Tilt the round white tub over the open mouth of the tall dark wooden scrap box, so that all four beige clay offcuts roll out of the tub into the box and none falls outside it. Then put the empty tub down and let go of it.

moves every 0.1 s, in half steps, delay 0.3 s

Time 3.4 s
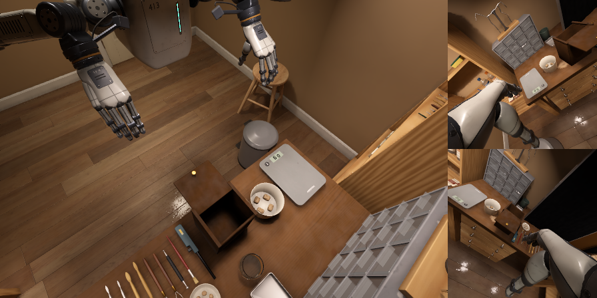C559 R443610338499600501563501422096t515488623i521606624m504606625r487607622l472604602e362577367 L528614394500600500437500578096t515512623i521394624m504394625r487393622l472396602e553583466

R500510500e502514498 L500510500
Re500500500
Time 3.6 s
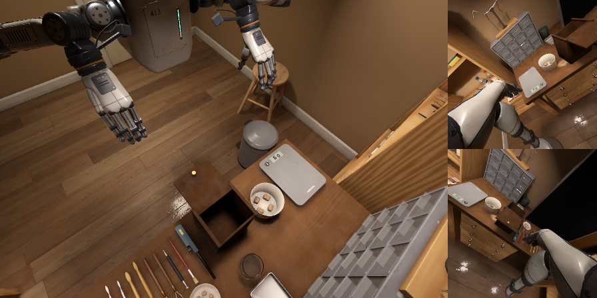C559 R443614338499600501563501422096t515488623i521606624m504606625r487607622l472604602e362582366 L528618394500600500437500578096t515512623i521394624m504394625r487393622l472396602e553587466

hold
hold
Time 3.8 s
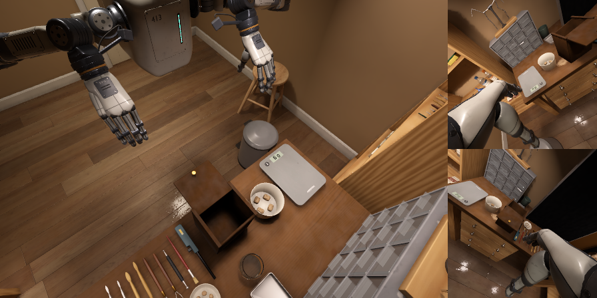C559 R443616338499600501563501422096t515488623i521606624m504606625r487607622l472604602e362586366 L528620394500600500437500578096t515512623i521394624m504394625r487393622l472396602e553590466

hold
R522506494498498500500t500502501i500498501m500498500r500498500l500498501e536552458 L500500500
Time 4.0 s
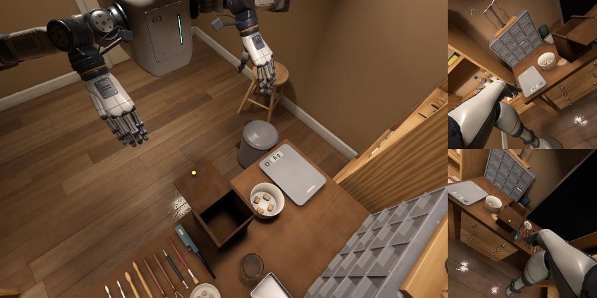C559 R443616338500600501563501422096t515488623i521606624m504606625r487607622l472604602e362586366 L528621394500600500437500578096t515512623i521394624m504394625r487393622l472396602e553590465

R546510488498498502500t500511501i500488501m500488500r500488500l500491505e573590423
R570516481498496502500m500488500r500488500l500492504e603590419
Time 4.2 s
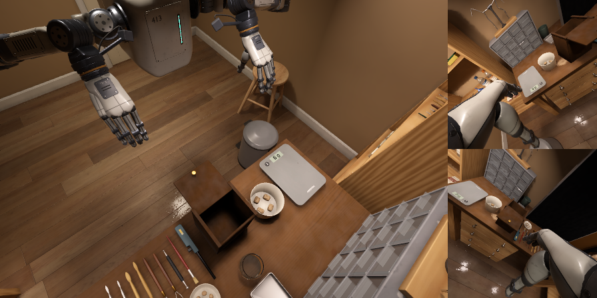C559 R443616338500600501563501422096t515488623i521606624m504606625r487607622l472604602e362586366 L528621393500600500437500578096t515512623i521394624m504394625r487393622l472396602e553590465

R588516479494494504500t500513500i500488500m500488500r500489500l501493503
R600522479494494504500t500512500i500489500m500488500r500488500l501489503
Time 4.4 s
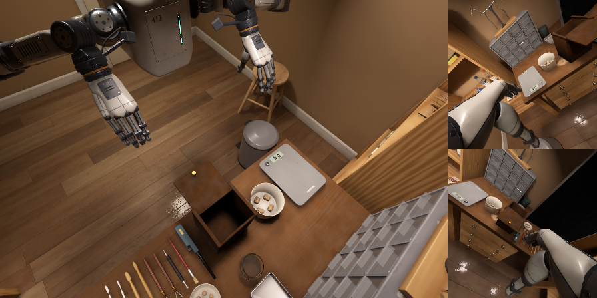C559 R446617337500600500564500423096t515490624i521604625m504605625r487605622l472603603e365590362 L528620394500600500437501578096t515512623i521394624m504394625r487393622l472396602e553590466

R604526477494492504500t500513500i500488500m500488500r500488500l500491502
R606528475492492504500t500507500i500496500m500495500r500495500l499496500
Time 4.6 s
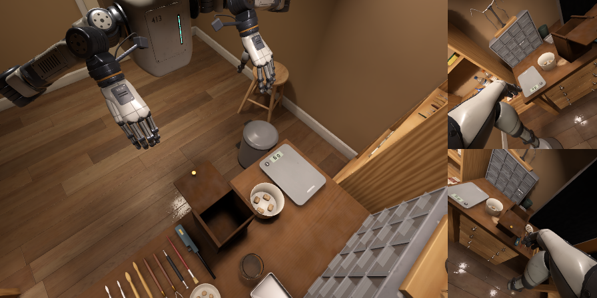C559 R454619335498600499565501424081t515499624i521594625m504595625r487595622l472595607e376600354 L528621393500600500437500578096t515512623i521394624m504394625r487393622l472396602e553590465

R606528477492492504500t500505500i500496500m500495500r500495500l499502499
R606530477492492504500t500507500i500497500m500498500r500497500l499501498
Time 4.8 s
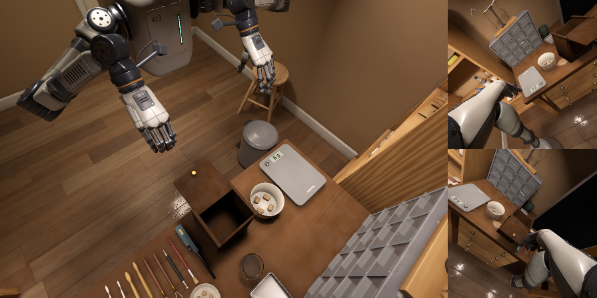C559 R465621333496600497567501426065t515506624i521586626m504587625r488588622l473587610e389606347 L528621394500600500437500578096t515512623i521394624m504394625r487393622l472396602e553590465

R606534475492490504500t500499500i500499500m500499500r500499500l499502498
R606538475492490504500t500499500i500499500m500499500r500499500
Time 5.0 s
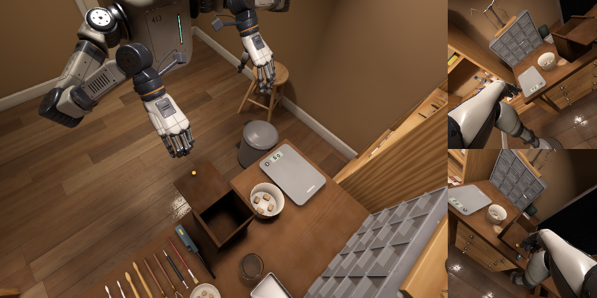C559 R477624330494600494569500428057t515511624i521583626m504583625r488584622l473582611e401609344 L528621393500600500437500578096t515512623i521394624m504394625r487393622l472396602e553590465

R604540475492490504500t500498500l500500499
R602544477492490504500
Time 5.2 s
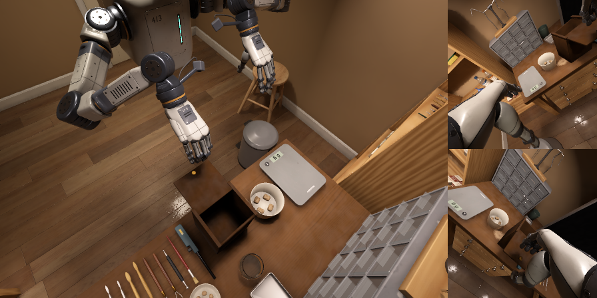C559 R485627328492599492571500429053t515514624i521581626m504582625r488582622l473583611e411610343 L528621394500600500437500578096t515512623i521394624m504394625r487393622l472396602e553590465

R600548477490488504500e574494517
R598556479490486504500e572480517
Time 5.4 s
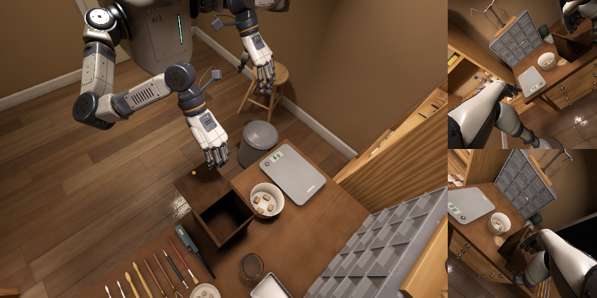C559 R496631325490599489574500432053t515513624i521581626m504582625r488582622l473583609e421610343 L528621393500600500437500578096t515512623i521394624m504394625r487393622l472396602e553590465

R594560479490486506500e572480525
R582564481488486506500e570482529
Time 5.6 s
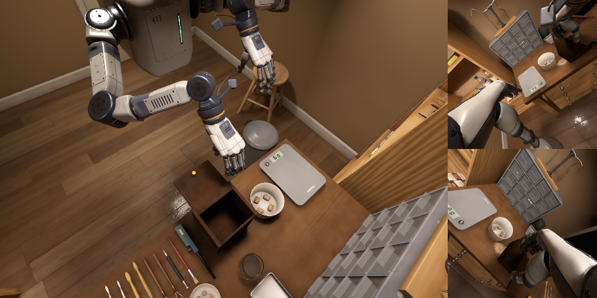C559 R510636323487598485577500436053t515513624i521580626m504581625r488581622l473583609e430610345 L528621393500600500437500578096t515512623i521394624m504394625r487393622l472396602e553590465

R570566485488486506500e562484533
R554564488490490504500e554490534
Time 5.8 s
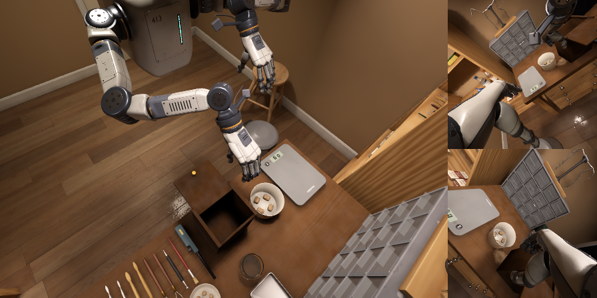C559 R520643320485597481580500440053t515513624i521580626m504581625r488581622l473582609e438608347 L528621394500600500437500578096t515512623i521394624m504394625r487393622l472396602e553590465

R538558490494492502500e544502532
R520540492
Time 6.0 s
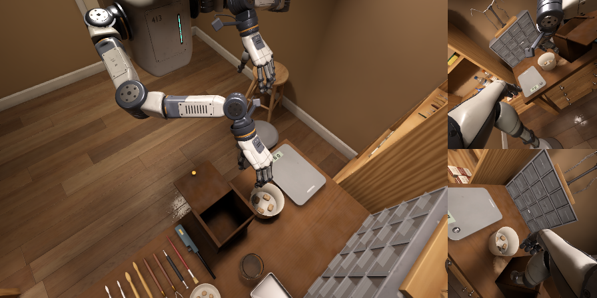C559 R528649318483595475583501445053t515513624i521580626m504581625r488581622l473582609e447606351 L528621393500600500437500578096t515512623i521394624m504394625r487393622l472396602e553590465

R508520496500498498500
hold
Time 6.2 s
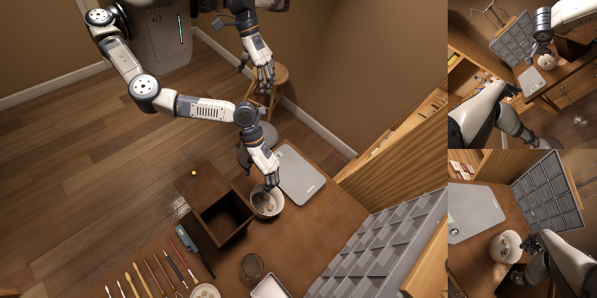C559 R533654317482594472585501447053t515513624i521580626m504581625r488581622l473582609e454604355 L528621393500600500437500578096t515512623i521394624m504394625r487393622l472396602e553590465

R500502500
hold
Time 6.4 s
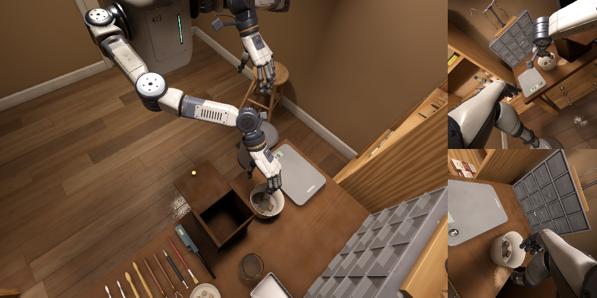C559 R535659316482594471586501449053t515513624i521580626m504581625r488581622l473582609e457605357 L528621393500600500437500578096t515512623i521394624m504394625r487393622l472396602e553590465

hold
R500524498
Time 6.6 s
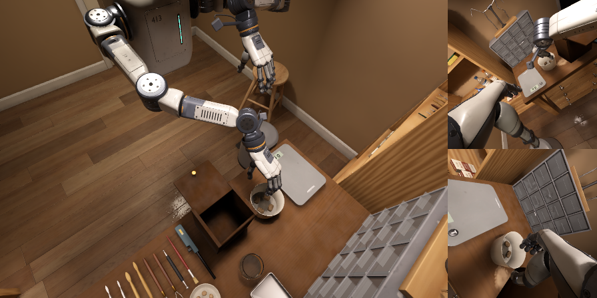C559 R536659316482594471586500449053t515513624i521580626m504581625r488581622l473582609e457605357 L528621393500600500437500578096t515512623i521394624m504394625r487393622l472396602e553590465

R500550498498500500500
R500562500
R500562500
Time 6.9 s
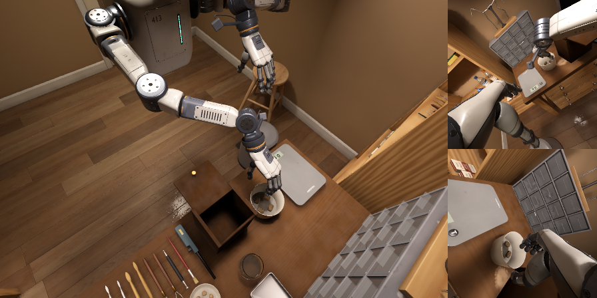C559 R535659316482594471586500449053t515513624i521580626m504581625r488581622l473582609e457605357 L528621393500600500437500578096t515512623i521394624m504394625r487393622l472396602e553590465

R500554500
R500544500
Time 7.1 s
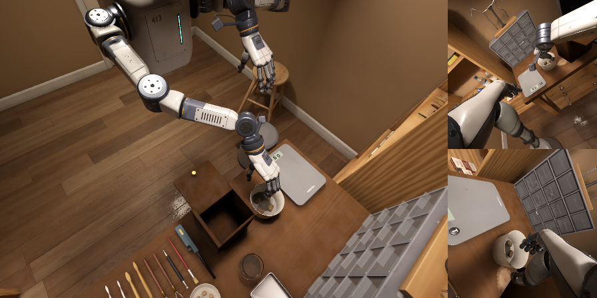C559 R535664316482594470586500449053t515513624i521580626m504581625r488581622l473582609e458608359 L528621394500600500437500578096t515512623i521394624m504394625r487393622l472396602e553590465

R500526500
hold
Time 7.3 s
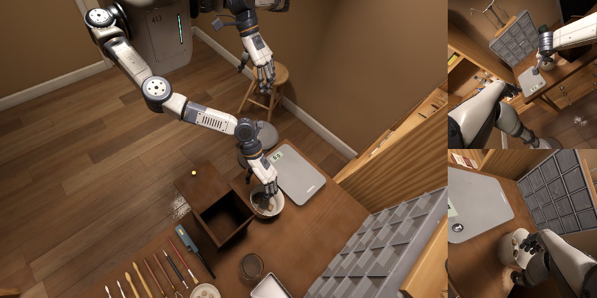C559 R535671316482594470586500449053t515513624i521580626m504581625r488581622l473582609e459611361 L528621394500600500437500578096t515512623i521394624m504394625r487393622l472396602e553590465

hold
R502502502502500498500t500506500i500494500m500494500r500494500l500493500
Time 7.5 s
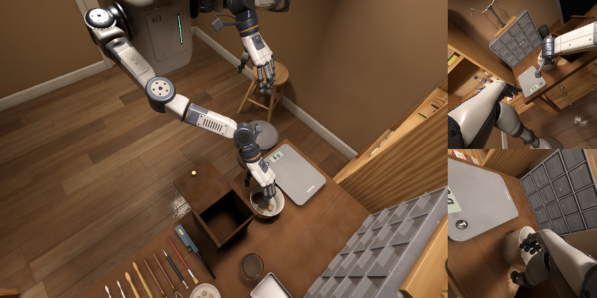C559 R535676316482594470586500449053t515513624i521580626m504581625r488581622l473582609e460613363 L528621393500600500437500578096t515512623i521394624m504394625r487393622l472396602e553590465

R502504500t500512500i500488500m500488500r500488500l500487500
Rt500512500i500487500m500488500r500488500l500487500
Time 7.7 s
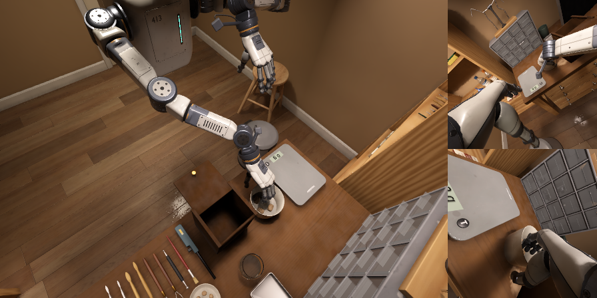C559 R535677316482594470586500449053t515513624i521580626m504581625r488581622l473582609e461613363 L528621393500600500437500578096t515512623i521394624m504394625r487393622l472396602e553590465

Rt500511500i500487500m500488500r500487500l500488500
Rt500510500i500494500m500489500r500492500l500495500
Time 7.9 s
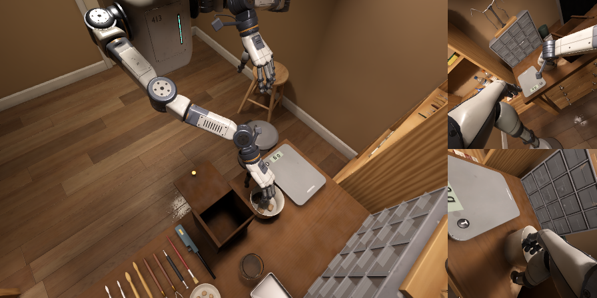C559 R536677316483594470586500449050t515514624i521579626m504579625r488579622l473581609e461613363 L528621393500600500437500578096t515512623i521394624m504394625r487393622l472396602e553590465

R500500500t500509500i500493500m500494500r500494500l500495500
Rt500504500i500494500m500494500r500494500l500495500
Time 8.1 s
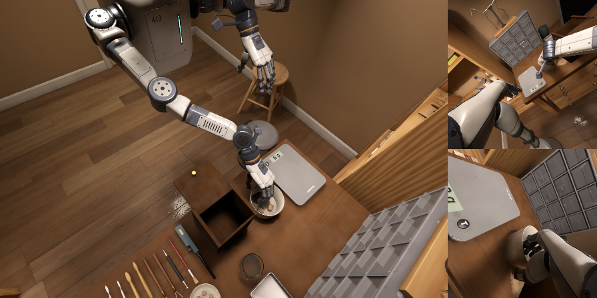C559 R536677316483594471586500449032t515523624i521569626m504570626r488570622l473571609e461613364 L528621393500600500437500578096t515512623i521394624m504394625r487393622l472396602e553590465

Rt500504500i500493500m500494500r500494500
Rt500505500i500493500m500494500r500494500l500495500
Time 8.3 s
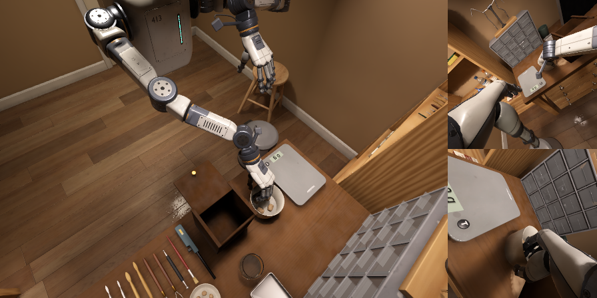C559 R536677316483594471586500449020t515529625i521563626m504563626r488563622l472565609e461613364 L528621393500600500437500578096t515512623i521394624m504394625r487393622l472396602e553590465

Rt500505500i500493500m500494500r500494500l500495500
Rm500495499r500494500l500495500
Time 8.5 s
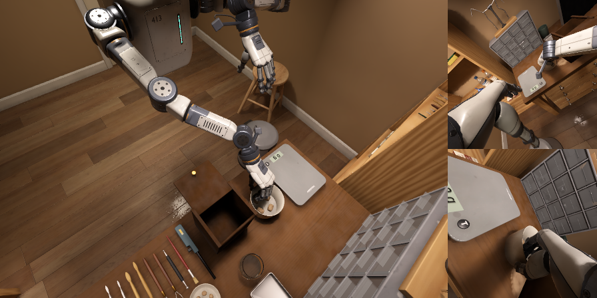C559 R536677316483594471586500449012t515533625i521560626m504560626r488561622l472563609e461613364 L528621393500600500437500578096t515512623i521394624m504394625r487393622l472396602e553590465

Rt501516494i499490496m500496498r500494499l500492500
Rt504531485i498483491m500494496
